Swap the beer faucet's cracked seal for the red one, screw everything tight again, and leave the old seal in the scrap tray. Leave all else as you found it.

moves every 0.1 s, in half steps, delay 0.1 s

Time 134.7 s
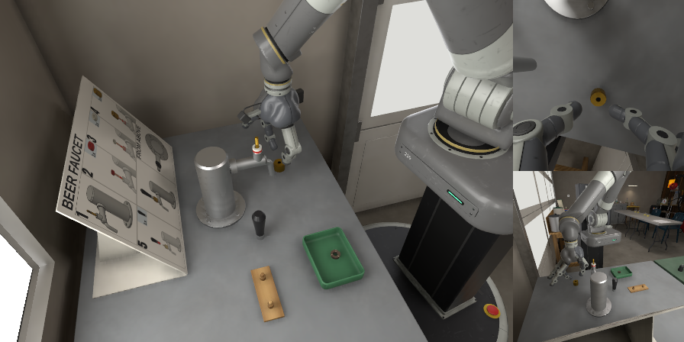C545 R506656424500600500452500588038t500465675i530623658m500526677r470622660e545521361

R500524500t500501500m500505501r500504496
R500534500r500503497
R499536502i500501500
R500532500r500504497
R500526500
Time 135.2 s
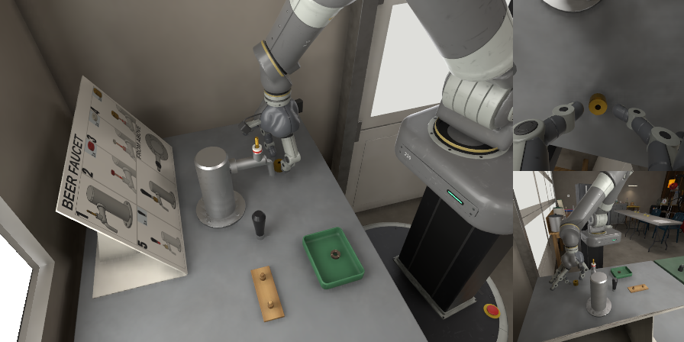C545 R506664424500600500452500588042t500466676i530626656m500531678r470623659e539525362

R500516500r500502498
R500508500
hold
hold
hold
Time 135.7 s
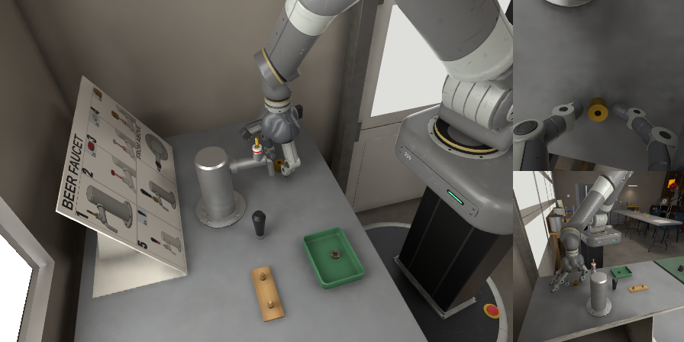C545 R506667424500600500452500588042t500466676i530625657m500531678r470625657e537526363

Rt500508500m500492500
Rt500511500m500488500
Rt500511500
Rt500504499i500499501m500494498r500499501
Rt500515494i500497503m500476489r500494505
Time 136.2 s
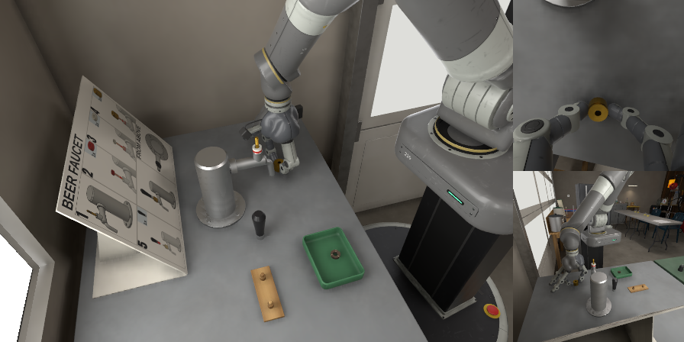C545 R506667424500600500452500588026t500474676i530625657m500523678r470625657e537526363

Rt500527488i500493506m500459478r500493506
R500498500t500530486i500491508m500456475r500493506
R500494500t500531485i500492506m500454473r500492506
R500488500i500492506r500492506
R500482500i500494505r500492506
